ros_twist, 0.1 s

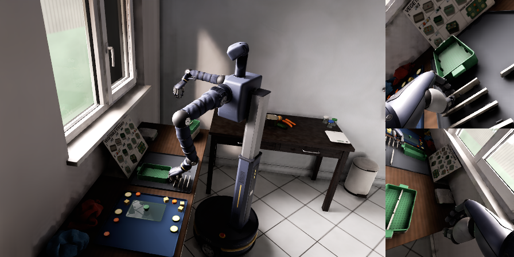R 681 -166 289, 0 0 -100, 22 98 0, 14, tips 15 32 125, 21 61 125, 4 61 126, -12 62 122, -28 63 109. L 155 491 28, 0 1 -100, -88 -48 -1, 0, tips 16 -42 122, 23 -56 125, 6 -56 124, -10 -43 57, -21 -39 53. Base. Camera -734 1555 1119, 53 -72 -45, -79 -61 5

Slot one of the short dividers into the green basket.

right_twist: {linear: {x: 0.000, y: 0.000, z: 0.000}, angular: {x: 0.00, y: 0.00, z: 0.00}}
right_gripper: {position: 0.013}
right_thumb: {thumb_x: 0.000, thumb_y: 0.000, thumb_z: 0.000}
right_index: {index_x: 0.000, index_y: 0.000, index_z: 0.000}
right_middle: {middle_x: 0.000, middle_y: 0.000, middle_z: 0.000}
right_ring: {ring_x: 0.000, ring_y: 0.000, ring_z: 0.000}
right_little: {little_x: 0.000, little_y: 0.000, little_z: 0.000}
left_twist: {linear: {x: 0.008, y: -0.006, z: 0.061}, angular: {x: 0.00, y: 0.00, z: 0.00}}
left_gripper: {position: 0.000}
left_thumb: {thumb_x: 0.000, thumb_y: 0.000, thumb_z: 0.000}
left_index: {index_x: 0.000, index_y: 0.000, index_z: 0.000}
left_middle: {middle_x: 0.000, middle_y: 0.000, middle_z: 0.000}
left_ring: {ring_x: 0.000, ring_y: 0.000, ring_z: 0.000}
left_little: {little_x: 0.000, little_y: 0.000, little_z: 0.000}
cmd_vel: {linear: {x: 0.000, y: 0.000}, angular: {z: 0.00}}
